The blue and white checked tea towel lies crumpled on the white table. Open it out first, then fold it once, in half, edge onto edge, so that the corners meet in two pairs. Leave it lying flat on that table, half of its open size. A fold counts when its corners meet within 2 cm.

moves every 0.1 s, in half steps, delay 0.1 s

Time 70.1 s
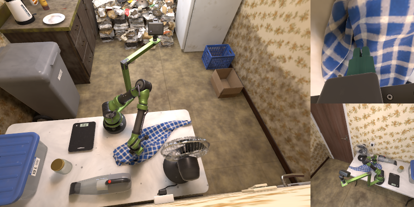C557 R476761321500600500421500562002e488665387

hold
hold
hold
hold
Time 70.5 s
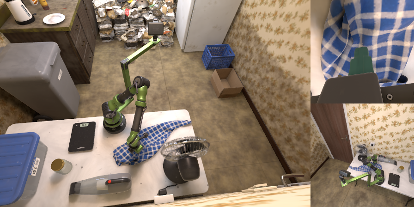C557 R476758322500600500421500562000e485663390

hold
R474492480
R447486462500498500510
R437486459498492500507
R440492464496482501518
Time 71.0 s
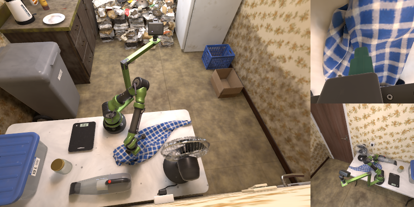C557 R470756318500600500421500561000e484661384

R446496466494466501500e475478458
R450500469494452503528
R451502471492444503500
R449504471492444503520
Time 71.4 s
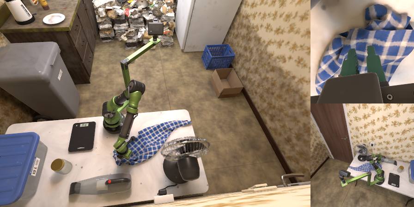C557 R458755311500600497409501541025e479655375

R449504471492444503500
R453504473492448503500
R470502484494468501500
hold
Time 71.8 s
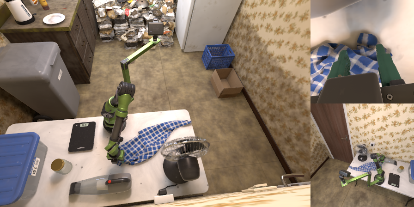C557 R447756304501600490400501499045e465648365

hold
hold
R500502498496522499500
R499504496494542499500
